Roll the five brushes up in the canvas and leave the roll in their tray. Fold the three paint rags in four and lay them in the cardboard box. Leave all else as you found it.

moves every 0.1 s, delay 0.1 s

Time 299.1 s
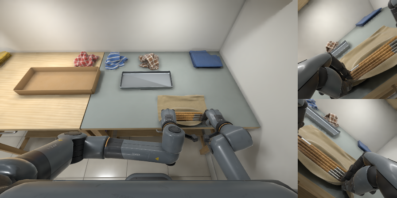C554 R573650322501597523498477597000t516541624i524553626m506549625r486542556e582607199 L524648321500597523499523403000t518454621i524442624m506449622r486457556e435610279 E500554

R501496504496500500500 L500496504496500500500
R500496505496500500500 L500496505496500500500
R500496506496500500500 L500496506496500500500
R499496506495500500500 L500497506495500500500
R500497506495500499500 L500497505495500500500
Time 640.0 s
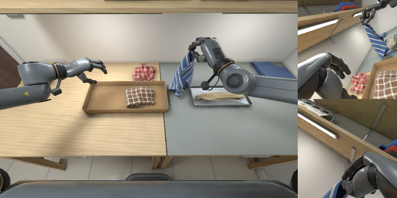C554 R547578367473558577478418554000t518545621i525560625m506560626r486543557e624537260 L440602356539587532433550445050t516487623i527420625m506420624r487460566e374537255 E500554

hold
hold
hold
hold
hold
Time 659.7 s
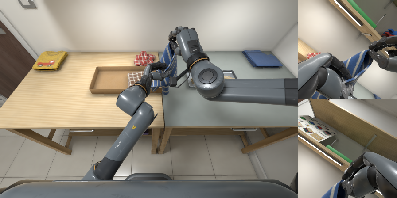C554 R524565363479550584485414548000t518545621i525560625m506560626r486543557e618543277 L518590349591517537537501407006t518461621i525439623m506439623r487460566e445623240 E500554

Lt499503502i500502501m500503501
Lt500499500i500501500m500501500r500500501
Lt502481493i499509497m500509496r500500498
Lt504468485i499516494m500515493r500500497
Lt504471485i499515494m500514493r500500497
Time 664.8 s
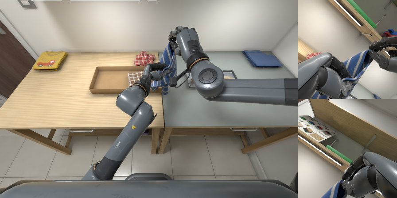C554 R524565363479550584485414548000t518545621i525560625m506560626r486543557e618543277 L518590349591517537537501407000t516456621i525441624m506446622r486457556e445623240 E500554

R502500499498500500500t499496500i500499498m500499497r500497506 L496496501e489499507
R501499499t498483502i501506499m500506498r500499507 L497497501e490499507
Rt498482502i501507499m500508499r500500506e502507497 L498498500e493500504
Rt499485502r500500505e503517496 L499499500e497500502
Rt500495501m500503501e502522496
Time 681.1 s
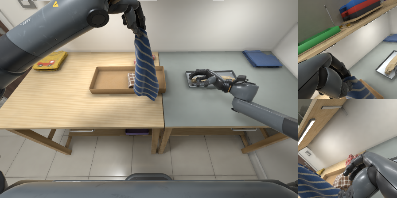C554 R553614359404526494493498600034t517522624i526572624m506572625r487540567e621574256 L490555361528596508468517407000t516456621i525442624m506446623r486457556e398555296 E500554

R496504500 L502500498503503511500
R496504501500500501500 L502500499503502511500
R497504500 L503499499504502510500
R497504500500499501500 L503499499504503510500
R496504500499499502500 L502500498503503511500
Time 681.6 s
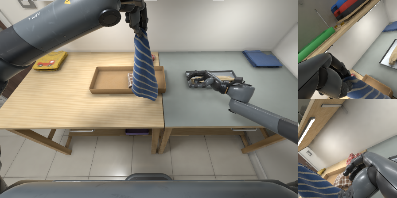C554 R551616359403524493492498600034t517522624i526572624m506572625r487540567e620576257 L491555361509599513461516409000t516456621i525442624m506446623r486457556e401550299 E500554

R496503500 L501500499503502510500
L501500500502501506500
hold
hold
hold
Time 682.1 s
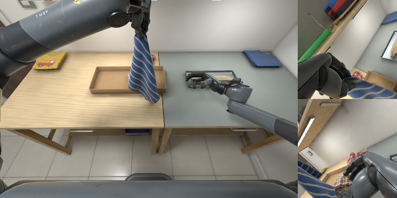C554 R550617359403522492492499600034t517522624i526572624m506572625r487540567e619577258 L491555361498599517457514411000t516456621i525442624m506446623r486457556e404547301 E500554

hold
hold
L500500499
hold
hold
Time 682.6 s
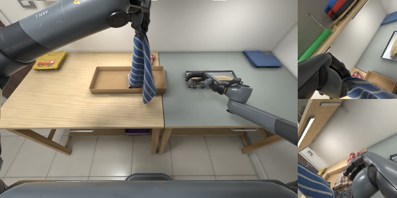C554 R550617359403522492492499600034t517522624i526572624m506572625r487540567e619577258 L491555360498599517457514411000t516456621i525442624m506446623r486457556e404547301 E500554

hold
hold
hold
hold
hold
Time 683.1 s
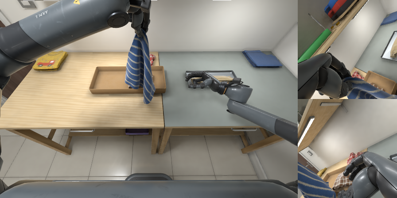C554 R550617359403522492492499600034t517522624i526572624m506572625r487540567e619577258 L491555360498599517457514411000t516456621i525442624m506446623r486457556e404547301 E500554

hold
hold
hold
hold
hold
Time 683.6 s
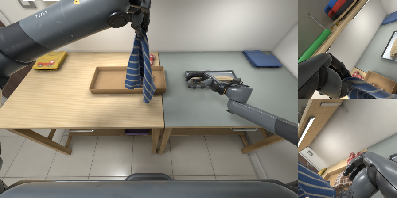C554 R550617359403522492492499600034t517522624i526572624m506572625r487540567e620577258 L491555360498599517457514411000t516456621i525442624m506446623r486457556e404547301 E500554

hold
hold
hold
hold
hold
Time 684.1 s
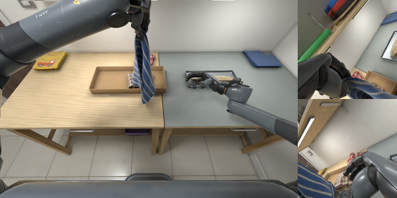C554 R550617359403522492492499600034t517522624i526572624m506572625r487540567e620577258 L491555360498599517457514411000t516456621i525442624m506446623r486457556e404547301 E500554

hold
hold
hold
hold
hold
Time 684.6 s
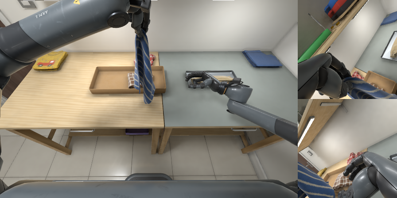C554 R550617359403522492492499600034t517522624i526572624m506572625r487540567e620577258 L491555360498599517457514411000t516456621i525442624m506446623r486457556e404547301 E500554

hold
hold
hold
hold
hold
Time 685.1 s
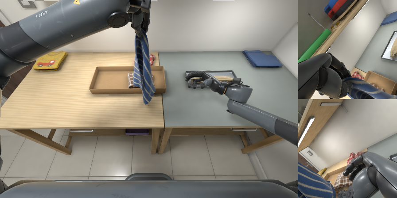C554 R550617359403522492492499600034t517522624i526572624m506572625r487540567e620577258 L491555360498599517457514411000t516456621i525442624m506446623r486457556e404547301 E500554

hold
hold
hold
hold
hold
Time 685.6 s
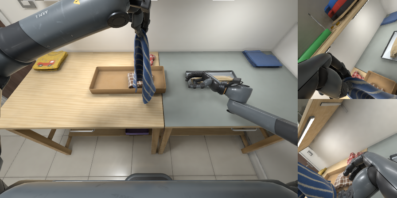C554 R550617359403522492492499600034t517522624i526572624m506572625r487540567e620577258 L491555360498599517457514411000t516456621i525442624m506446623r486457556e404547301 E500554

hold
hold
hold
hold
hold
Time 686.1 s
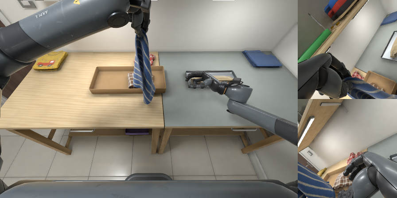C554 R550617359403522492492499600034t517522624i526572624m506572625r487540567e620577258 L491555360498599517457514411000t516456621i525442624m506446623r486457556e404547301 E500554

hold
hold
hold
hold
hold
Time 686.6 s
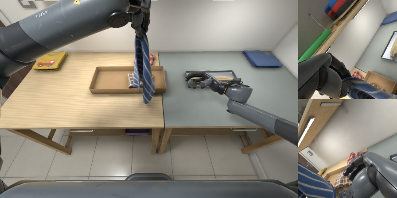C554 R550617359403522492492499600034t517522624i526572624m506572625r487540567e620577258 L491555360498599517457514411000t516456621i525442624m506446623r486457556e404547301 E500554

hold
hold
hold
hold
hold
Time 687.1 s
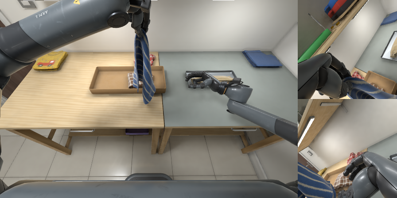C554 R550617359403522492492499600034t517522624i526572624m506572625r487540567e620577258 L491555360498599517457514411000t516456621i525442624m506446623r486457556e404547301 E500554

hold
hold
hold
hold
hold
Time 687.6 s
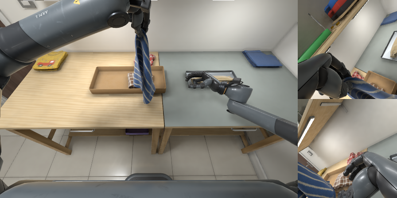C554 R550617359403522492492499600034t517522624i526572624m506572625r487540567e620577258 L491555360498599517457514411000t516456621i525442624m506446623r486457556e404547301 E500554

L500500500500506500500
L499500499500512499500e491499494
L499500499499514499500
L498499499499513499500
L499499499499513499500
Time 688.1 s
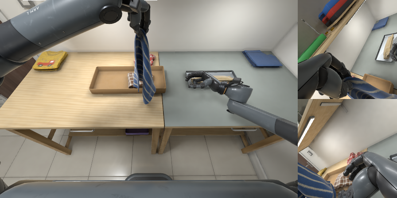C554 R550617359403522492492499600034t517522624i526572624m506572625r487540567e620577258 L491555360502599516443514419000t517456621i525442624m506446623r486457556e401547299 E500554

L499500499499514499500
L499500499500514499500
L499500498500513499500
L500499498499513500500
L500500499499514500500
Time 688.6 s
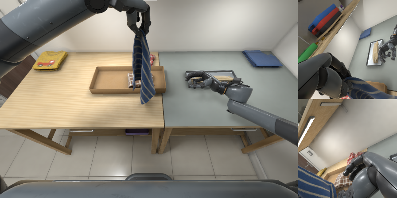C554 R550617359403522492492499600034t517522624i526572624m506572625r487540567e620577258 L491555360507599514425514435000t517456621i525442624m506446623r486457556e399549297 E500554

L500500499499514499500
L500500499499513499500
L500499499499513499500
L499500499499513499500
L500500499499514499500
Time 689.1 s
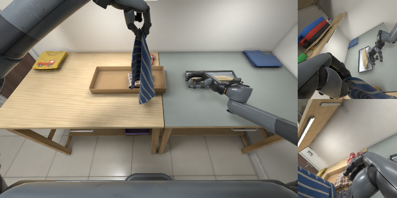C554 R550617359403522492492499600034t517522624i526572624m506572625r487540567e620577258 L491555360511599510411514456000t517456621i525441624m506447622r486457556e400551298 E500554

L500499499499514500500
L500499499499513500500
L500499499499513499500
L499500499499513499500
L499500499500514500500
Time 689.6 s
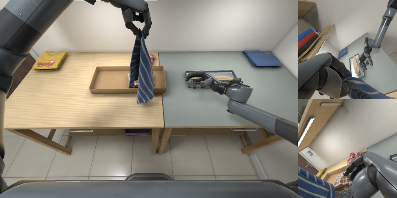C554 R550617359403522492492499600034t517522624i526572624m506572625r487540567e620577258 L491555359514599505403515479000t517456621i525441624m506447622r486457556e403552300 E500554

L500500499500514499500
L500500499499513499500
L500500499499513500500
L500499499499513500500
L500500499499514500500
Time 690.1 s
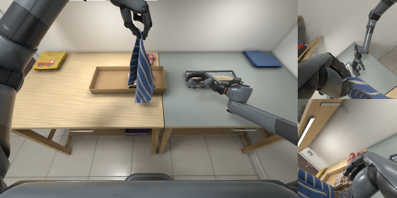C554 R550617359403522492492499600034t517522624i526572624m506572625r487540567e620577258 L491555359516599501401516504000t517456621i525441624m506447622r486457556e407553303 E500554

L500499500499514499500
L500499500499514499500
L500500499499513500500
L500500499500513500500
L500500499500512500500
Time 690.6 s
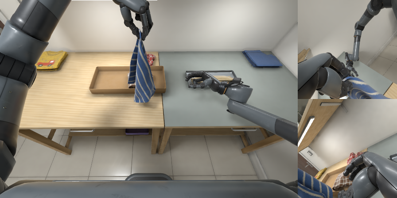C554 R550617359403522492492499600034t517522624i526572624m506572625r487540567e620577258 L491555359517598495406517529000t518456621i525441624m506447622r486457556e414552307 E500554

L500503499499508500500
L500507499
L500509500
L499509500e496502498
L500509500
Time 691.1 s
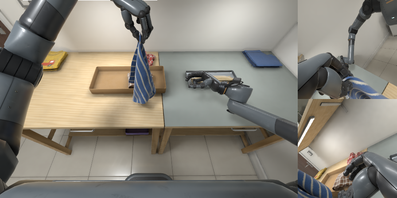C554 R550617359403522492492499600034t517522624i526572624m506572625r487540567e620577258 L492558359516598493409518538000t518456621i525441624m506447622r486457556e418553308 E500554

L500508500
L501505500
hold
hold
hold
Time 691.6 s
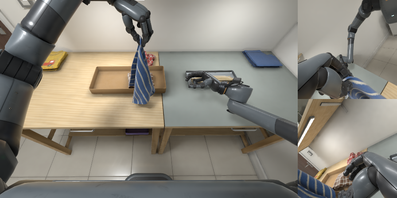C554 R550617359403522492492499600034t517522624i526572624m506572625r487540567e620577258 L492561359516598493409518537000t518456621i525441624m506447622r486457556e417554308 E500554

hold
hold
hold
hold
hold
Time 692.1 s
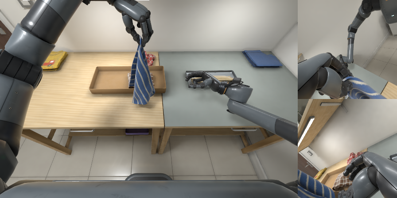C554 R550617359403522492492499600034t517522624i526572624m506572625r487540567e620577258 L492561359516598493409518537000t518456621i525441624m506447622r486457556e417554308 E500554

hold
hold
hold
hold
hold
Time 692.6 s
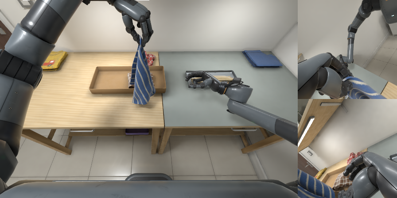C554 R550617359403522492492499600034t517522624i526572624m506572625r487540567e620577258 L492561359516598493409518537000t518456621i525441624m506447622r486457556e417554308 E500554

hold
hold
hold
hold
hold
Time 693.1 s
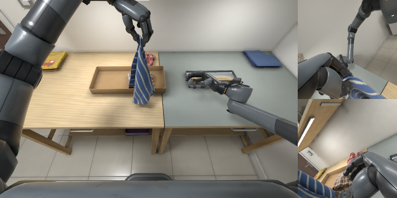C554 R550617359403522492492499600034t517522624i526572624m506572625r487540567e620577258 L492561359516598493409518537000t518456621i525441624m506447622r486457556e417554308 E500554

hold
hold
hold
hold
hold
hold
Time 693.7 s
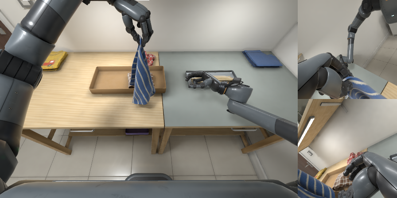C554 R550617359403522492492499600034t517522624i526572624m506572625r487540567e620577258 L492561359516598493409518537000t518456621i525441624m506447622r486457556e417554308 E500554

hold
L499499499505497499500
L499498498509494499500
L499497497510493500500
L499497497510493500500
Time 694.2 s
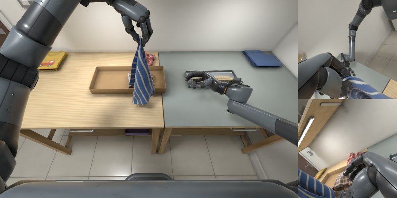C554 R550617359403522492492499600034t517522624i526572624m506572625r487540567e619577258 L491560359517599500407516534000t518456621i525441624m506447622r486457556e413555306 E500554

L500498498511493499500
L500498498511493499500
L500498498510493499500
L500499498510493499500
L500499498511493500500
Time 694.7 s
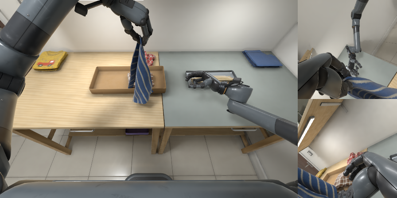C554 R550617359403522492492499600034t517522624i526572624m506572625r487540567e620577258 L491559358516596521404511524000t518456621i525441624m506447622r486457556e405557301 E500554

L500498498511493500500
L501499498510493499500
L500499498510493499500
L500499498511493500500
L500498498511492500500
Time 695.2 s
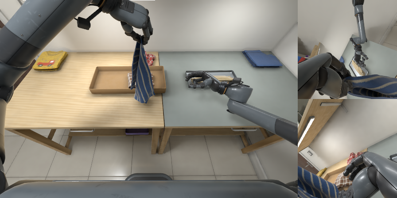C554 R550617359403522492492499600034t517522624i526572624m506572625r487540567e620577258 L491558358513590541401508513000t518456621i525441624m506447622r486457556e399558296 E500554

L501498498510493499500m500512493
L501499499510494499500e491498492
L500502499506496500500
L500504499
L500506500
